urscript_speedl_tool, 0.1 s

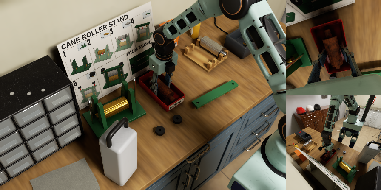R 90 1018 874, 0 100 0, 79 0 61, 56. Base. Camera 1876, 1 77 63, 100 -1 0

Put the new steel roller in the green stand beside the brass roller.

speedl(in_tool([0.001, 0.000, -0.017, 0.00, 0.00, 0.00]), a=5)
rq_move(152)
set_base([0.000, 0.000, 0.00])
